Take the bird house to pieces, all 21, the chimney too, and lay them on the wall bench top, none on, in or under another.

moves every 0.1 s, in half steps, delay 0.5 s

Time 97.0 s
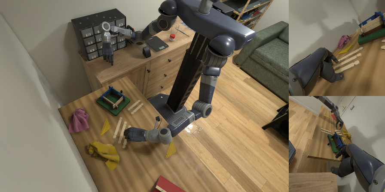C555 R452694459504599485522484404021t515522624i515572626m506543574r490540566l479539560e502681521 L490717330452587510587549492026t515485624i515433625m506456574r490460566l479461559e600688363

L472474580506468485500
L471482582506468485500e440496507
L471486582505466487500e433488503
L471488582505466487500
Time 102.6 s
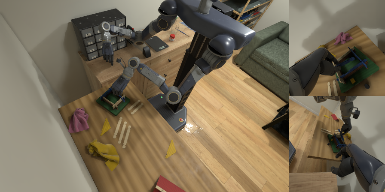C555 R452694459504599485522484404021t515522624i515572626m506543574r490540566l479539560e502681521 L469698390490599497569510572000t515460625i516445626m506456571r490459563l478460557e558679376

L545510397494530515500
L545510397494530515500
L544516399495532513500
L542526402494532512500
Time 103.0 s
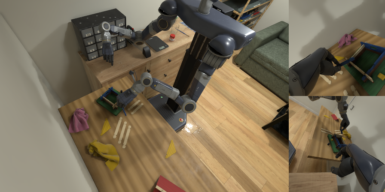C555 R452694459504599485522484404021t515522624i515572626m506543574r490540566l479539560e502681521 L477699368478598497583520553000t515460625i516445626m506456571r490459563l478460557e581688369

L538544414494532515500
L532560429494532515500
L521562450494532515500
L512558472494530515500
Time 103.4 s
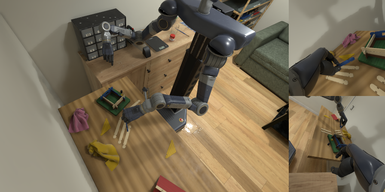C555 R452694459504599485522484404021t515522624i515572626m506543574r490540566l479539560e502681521 L486702346467594500590532531000t515460625i516445626m506456571r490459563l478460557e598691367

L506544488494522512500
L505528496496514507500
L503512499498508504500
L502502501
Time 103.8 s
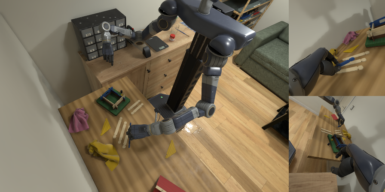C555 R452694459504599485522484404021t515522624i515572626m506543574r490540566l479539560e502681521 L494711327458591505591542508000t515460625i516445626m506456571r490459563l478460557e605687362

hold
hold
hold
hold
